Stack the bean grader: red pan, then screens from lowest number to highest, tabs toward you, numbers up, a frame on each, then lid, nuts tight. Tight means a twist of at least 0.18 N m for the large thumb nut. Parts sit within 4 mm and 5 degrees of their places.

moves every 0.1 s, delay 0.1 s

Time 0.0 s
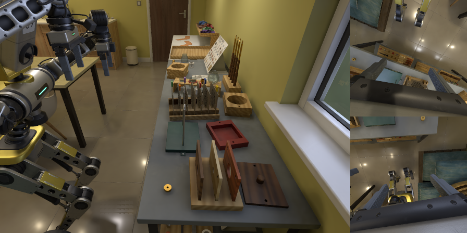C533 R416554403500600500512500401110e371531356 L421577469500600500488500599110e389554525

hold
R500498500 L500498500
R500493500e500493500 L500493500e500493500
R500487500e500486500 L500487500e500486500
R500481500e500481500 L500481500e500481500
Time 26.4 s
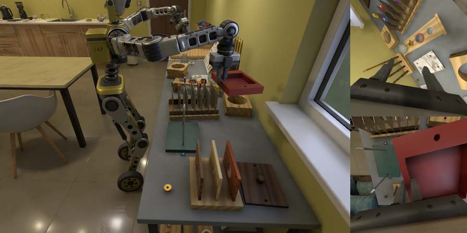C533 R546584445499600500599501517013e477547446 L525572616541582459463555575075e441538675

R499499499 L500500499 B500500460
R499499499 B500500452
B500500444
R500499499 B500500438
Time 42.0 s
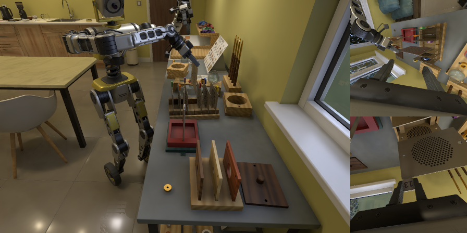C533 R528576497569572503496500600026e428543460 L517547561505569427531568567075e496567642

R502446500
R501446500
R501451501
R501459500
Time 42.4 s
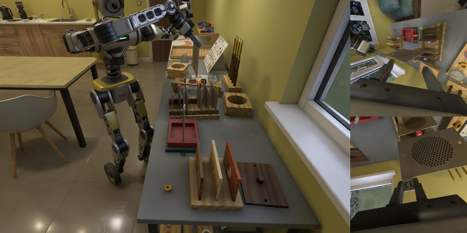C533 R528552497569572503496500600026e429533465 L517548561505569427531568567075e496567642

R501476500
hold
hold
hold
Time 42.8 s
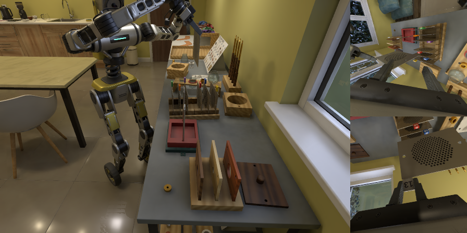C533 R529541497569572503496500600026e429527468 L517547561506569427531568567075e496567642

B500500499
B500500490
B500500473
L500500499 B500500456
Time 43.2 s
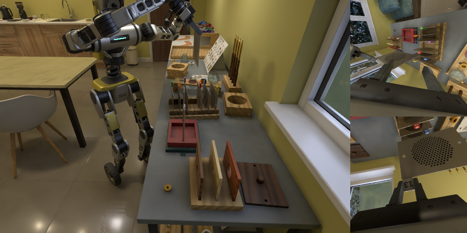C533 R528541496569572502497500600026e428527468 L517548560505568427531568566075e497567641

R499499498 L500500498 B500500444
B500500440
B500500443
B500500453
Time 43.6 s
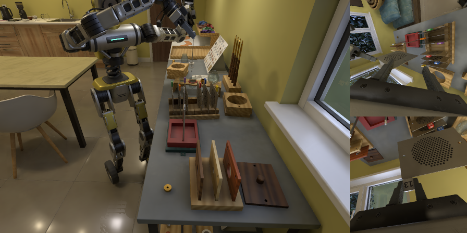C533 R518541477569572491513500599026e415527465 L517548542493569427541568561075e510566625

R500500501 B500500469
hold
R501500502 L500500502
hold
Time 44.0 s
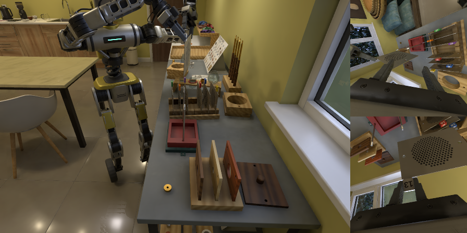C533 R509541466568572484523500597026e406528465 L515548531486569429547568556075e516566615

hold
hold
R499494500506505499500
R499488501512511497500
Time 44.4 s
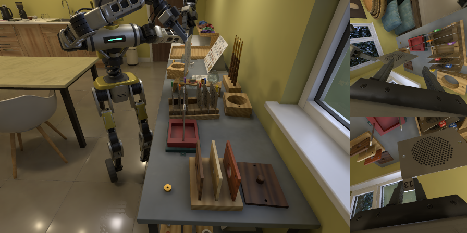C533 R510541467568572484522500597026e406527465 L515548532487569428547568556075e516567615

R496489501513513497500
R492495501513513497500
R491502501514513497500
R491508501514513497500
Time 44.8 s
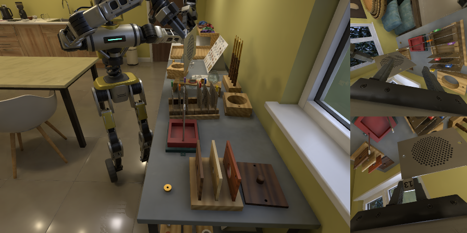C533 R508537468568572485539481590026e405526464 L515548532486568428547568556075e516567615

R493512501513513498500
R493513501514513498500
R494513501514513498500
R494513501514513497500
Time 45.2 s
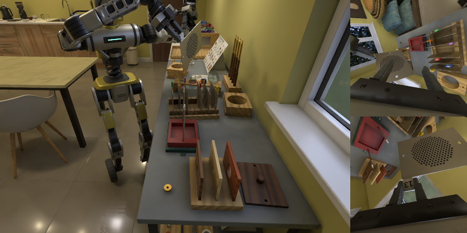C533 R505542468568572486554463575026e402530460 L515548532486568428547568556075e516567615

R494513501514513497500
R494513500514512498500
R494512500514512498500e493506493
R494513501514513498500
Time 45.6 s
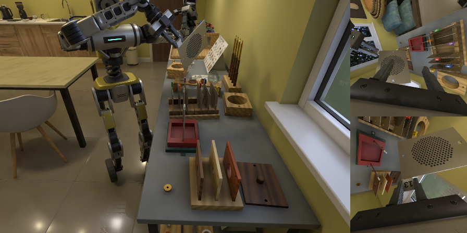C533 R502548468569572488565447554026e399534457 L515548532486569428547568556075e516567615

R494513501513513498500
R495513501513513497500
R495513501514513497500
R494513501514512498500
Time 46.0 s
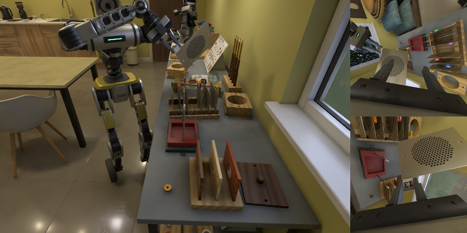C533 R500553469569571488571436528026e397537454 L515548532486568428547568556075e516566615

R494513501514512498500
R494513501514513498500
R495513500514513498500
R495513501514512498500
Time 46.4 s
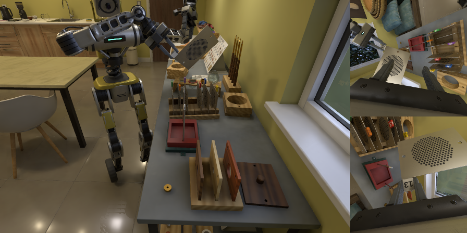C533 R497559469569571490572430500026e394542452 L515548532486569428547568556075e516566615

R495512501514512497500
R495513501514513498500
R495513501514513498500
R495513501514513498500
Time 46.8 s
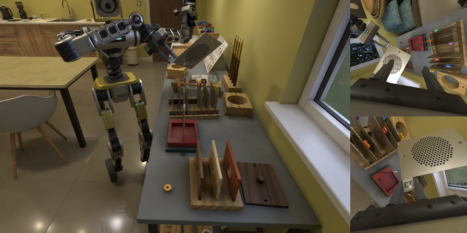C533 R495565469570571491567431472026e392548450 L515548532486569428547568556075e516566615

R495513501514512498500
R495514501513512498500
R495514501513512498500
R495513501514512498500
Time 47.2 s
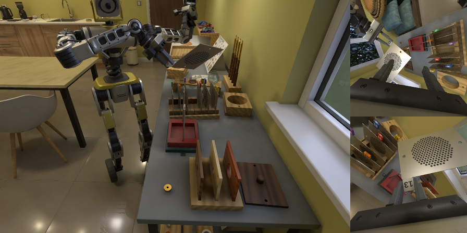C533 R493571470570571492557438446026e390554449 L515548532486569428547568556075e516566615

R495512500514513498500e494511498
R495513500514513498500
R496514501514512499500
R496514501514512499500
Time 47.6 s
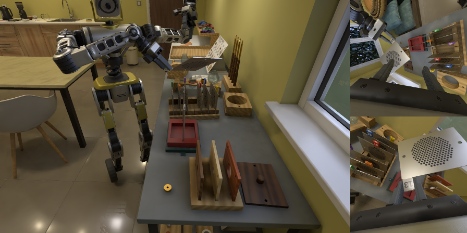C533 R491577470571570493542450424026e388559448 L515548532486569428547568556075e516566615

R496513500513512498500
R496513500513513498500
R496513501514513499500
R497514501514512499500
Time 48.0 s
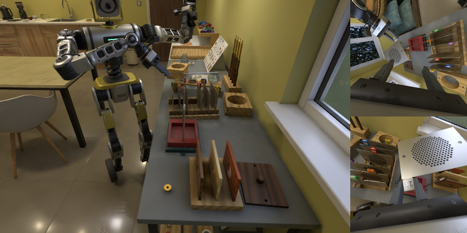C533 R489583470571570494525467409026e386566448 L515548532486569428547568556075e516566615

R497514501514512498500
R498514501513512498500
R498513501513512499500
R499514500513511499500
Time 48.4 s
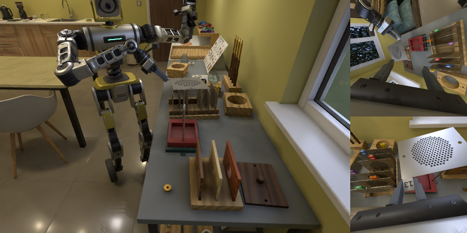C533 R488589470572570496507487401026e384574450 L515548532486569428547568556075e516566615

R500516500508508499500
R500517500503504499500
R500511501
hold
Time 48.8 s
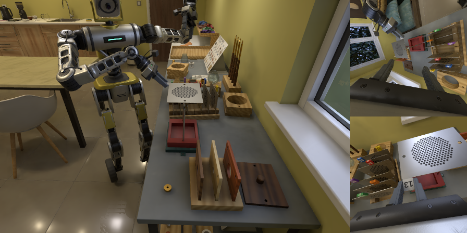C533 R488596471572570496494500400026e383580451 L515548532486569428547568556075e516566615

hold
R500501499
R499503499
R499505500
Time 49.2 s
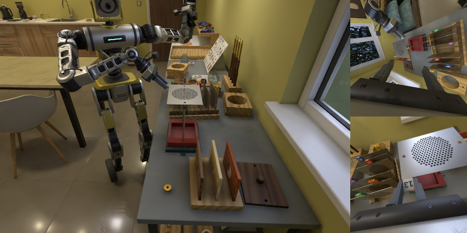C533 R488598470572570496495500400026e383580452 L515548532487569428547568556075e516566615

R500504500
R500504500500500500500
R500505500
R500504500
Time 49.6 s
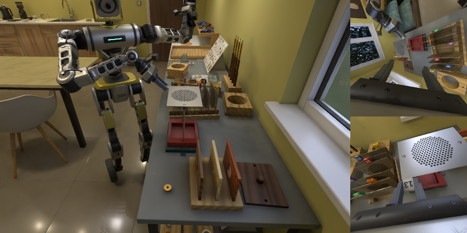C533 R487600470572570496495500400026e382581452 L515548532487569428547568556075e516566615

R500503500
hold
hold
hold
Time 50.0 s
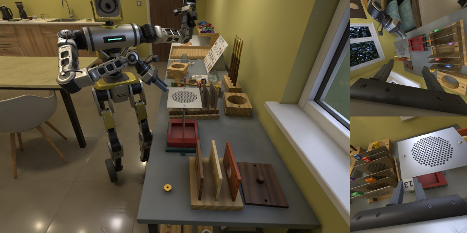C533 R487601470571570496495500400026e382582452 L515548532487569428547568556075e516566615

hold
R500516500
R500533500
R499545500e492519507
R499549500
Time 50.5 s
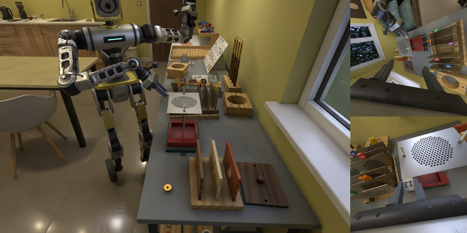C533 R488610470572570496495500400026e381586453 L515548532487569428547568556075e516566615

R499551500
R499551500
R499549500
R500545500
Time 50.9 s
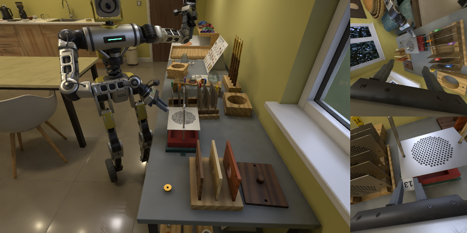C533 R487633470572570496495500400026e377595458 L515548532487569428547568556075e516566615

R500536500
R500526500
R500517500
R500511501500500500515
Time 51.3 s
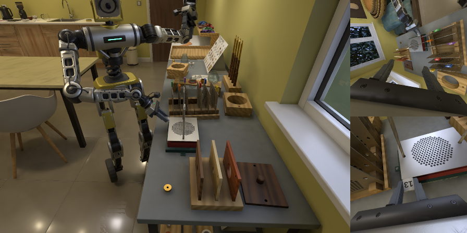C533 R487647470572570496495500400026e377601463 L515548532487569428547568556075e516566615

R500505500500500500509
hold
hold
hold
hold
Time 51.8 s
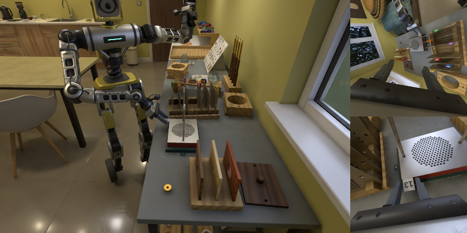C533 R487649471572570497495500400035e377602464 L515548532487569428547568556075e516566615

R492493501 L514494498503496504463
R486485501500500500540e487495491 L529490496507491508500
R486480499e486492489 L538492494509488510500
R489477498e489491490 L542496494509487510500
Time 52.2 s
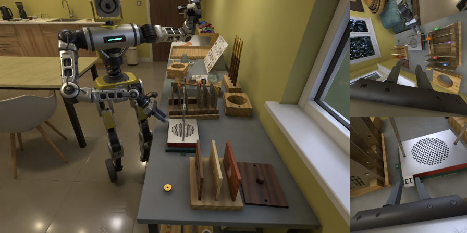C533 R484645471572570496495500400035e374602462 L523545530487572432536567564038e519563613

R491472496500501499500e491490490 L543499494508487510500
R494469495500501498500 L543501493509487509500
R494468492500501498500 L543502493509486509500
R494468490 L543501493509486508500
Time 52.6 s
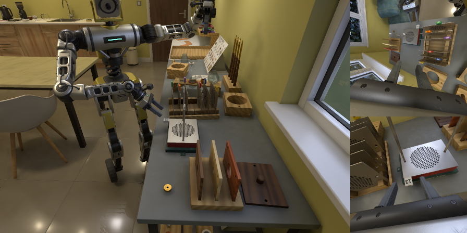C533 R480633469573568495494500400073e369598458 L542544527488579440513561578038e524555605

R493469490500501499500 L544501493509486508500
R493469490500501498500 L544502493508485508500
R492470490500500498500 L543506493508485507500
R491470489500500498500 L542509494509485506500
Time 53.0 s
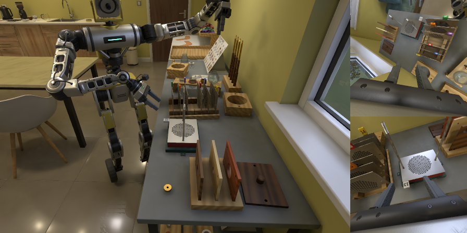C533 R477619465575566494492500400075e366592454 L560545524489585448488551585038e529547594

R491469488500501498500 L539517495509485506500
R491470488500501498500 L535525496508484506500
R492470489 L528532498508484505500
R492470489500501498500 L520537498508484505500
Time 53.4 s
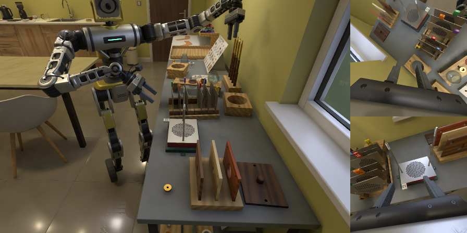C533 R472606460576564494491500400075e362586450 L576554522491590457464537586038e532542583

R491470488e491482493 L512542500508484505500e500506503
R491470488500501498500 L506544501508484504500
R491471489 L502544502508484504500
R492473489499500499500 L500544502508484504500
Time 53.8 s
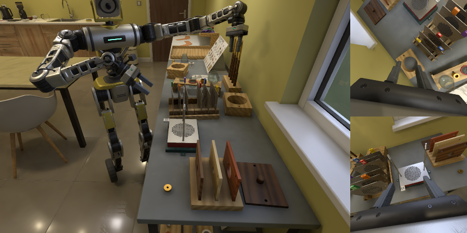C533 R469593455578562492490501401075e358579447 L581572522494594467443524578038e532545582

R493477489499500499500 L501544502508483504500
R494481491500501498500 L501543502507483503500
R494486492 L500543502507484502500
R495490493 L500544502507484502500
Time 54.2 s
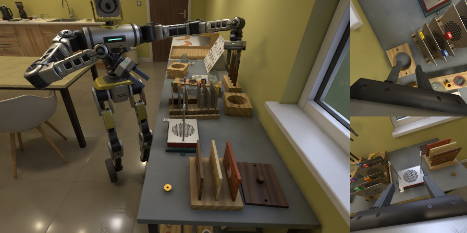C533 R465583450579561491489500401075e355574446 L581591522496597477423512563038e532549584

R498495496 L500544501507483502500
L500543501507483502500
R500500500 L501543501507483501500
L501544502507483500500
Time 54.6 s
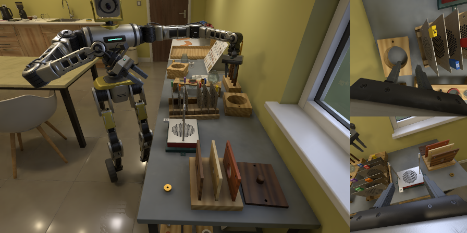C533 R464581449579561491489500401075e354573446 L581610523497599487410503543038e532552583

L500544502507484500500
L500542502507484500500
L501538501506487500500e501506484
L501533501504490499500
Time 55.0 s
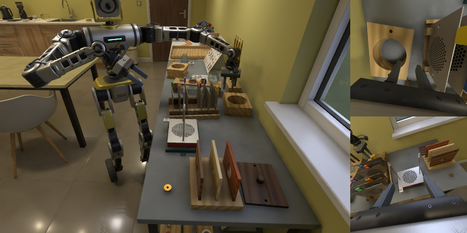C533 R464581449579561491489500401075e354573446 L581629524499600497402500520038e533556577

L501519500
hold
L500500500500500500500
hold
L500502500
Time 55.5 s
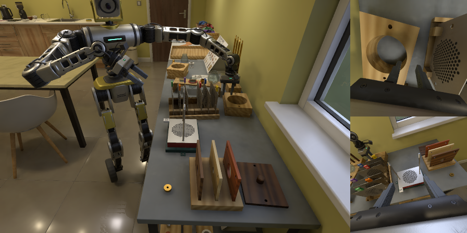C533 R464581449579561491489500401075e354573446 L581636524500600500401500513038e534558573

L500512502
L500523503
L500525502
L500520501
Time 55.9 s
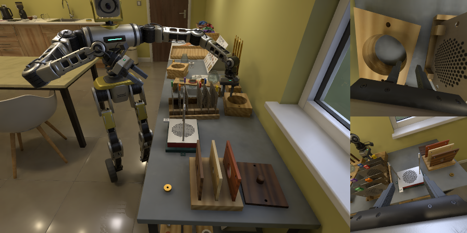C533 R464581449579561491489500401075e354573446 L581641525500600500401500513038e534560572

L500515500
L500511500
hold
L500501500
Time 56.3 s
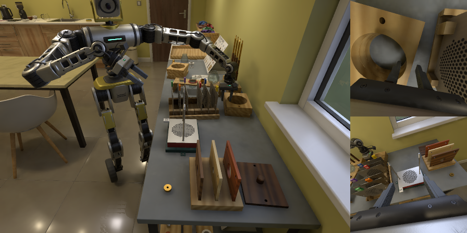C533 R464581449579561491489500401075e354573446 L581648525500600500401500513038e533563569

hold
L500500500500500500462
hold
hold
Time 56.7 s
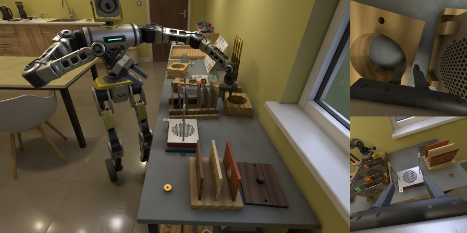C533 R464581449579561491489500401075e354573446 L581649525500600500401500513013e533563569

hold
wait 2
L500491500
L500482500
L501476500
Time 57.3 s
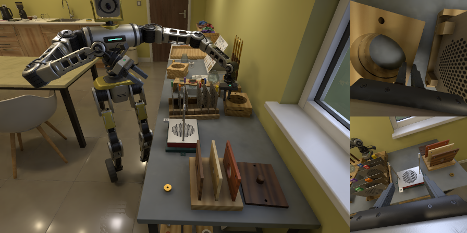C533 R465581449579561491489500401075e354573446 L581646525499600500401499513012e533563570

L500476500
L500484500
hold
hold
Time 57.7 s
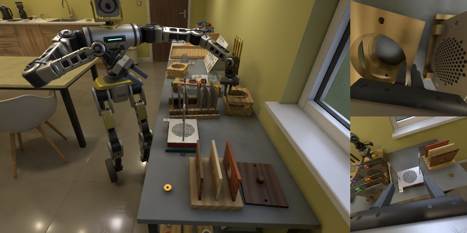C533 R464581449579561491489500401075e354573446 L581639525500600500401500513012e534559573

hold
L500480499
L500461499
L497450497
L491449494500499499500
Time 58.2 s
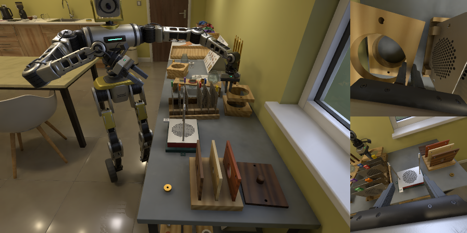C533 R465581449579561491489500401075e354573446 L581631525500600500401500513012e534557575

L484452486
L476457480500499500500
L469466475500499500500e500489497
L464474470e501491492
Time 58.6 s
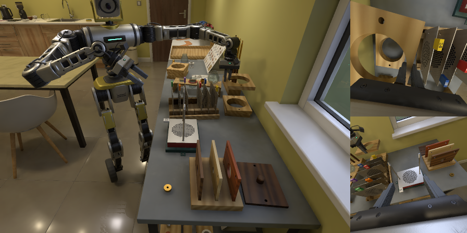C533 R464581449579561491489500401075e354573446 L574610520500600500401500512012e533552579

L461480467500499500500e501492488
L460484466
L460485465
L460486465499499500500
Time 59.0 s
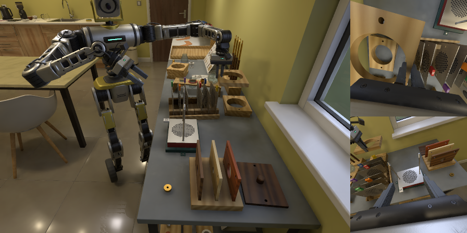C533 R464581449579561491489500401075e354573446 L558601506500600500401500510012e534549574

L460486465
L460486465
L461486465500499499500e497490469
L461487466e495489469
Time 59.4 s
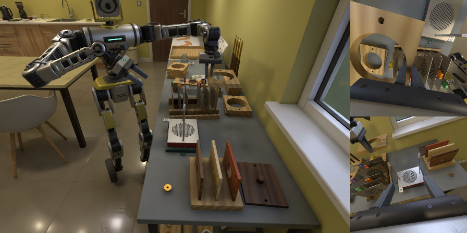C533 R464581449579561491489500401075e354573446 L540595491500600500400500509012e533546563

L461486466e493489468
L461486467500499500500e490488464
L460485466
L460486467
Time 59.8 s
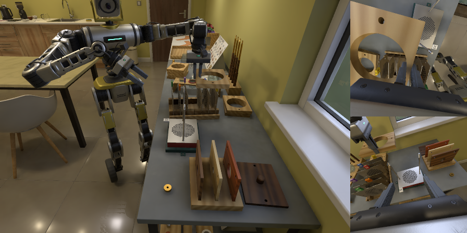C533 R465581449579561491489500401075e354573446 L523590477500600500400500507012e530541548

L461486467499499499500
L461487467
L459492466
L460499467
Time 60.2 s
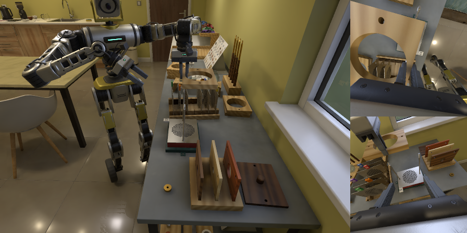C533 R464581449579561491489500401075e354573446 L506584462501600500400501506012e522537532

L468513473500499500500
L478526480
L490528490
L497522497
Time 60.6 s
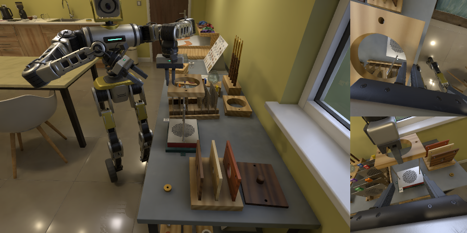C533 R464581449579561491489500401075e354573446 L491589451500600500400500505012e513539519

L500512500
hold
hold
hold
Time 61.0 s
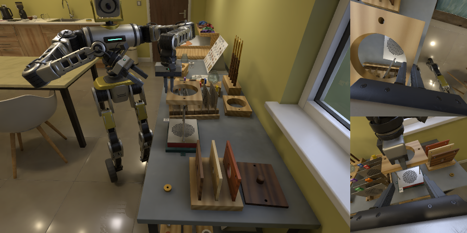C533 R464581449579561491489500401075e354573446 L490595450500600500400500505012e513542518

hold
L500501500
L501502500499499499500
L501503500
L501503500500500499500
L500504500
